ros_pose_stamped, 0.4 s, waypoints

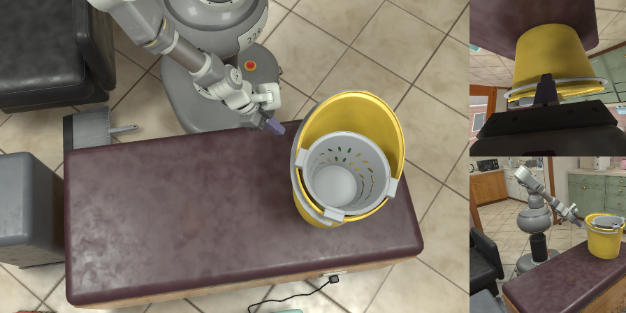R 399 -227 256, 65 20 -73, -29 96 0, 0. Camera 585 -679 1368, -20 27 -94, 80 60 0
pose: {position: {x: 0.3991, y: -0.2267, z: 0.2560}, orientation: {x: -0.137, y: 0.921, z: 0.053, w: 0.362}}
gripper: {position: 0.0000}

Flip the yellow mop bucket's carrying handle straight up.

pose: {position: {x: 0.3960, y: -0.2274, z: 0.2336}, orientation: {x: -0.135, y: 0.917, z: 0.053, w: 0.370}}
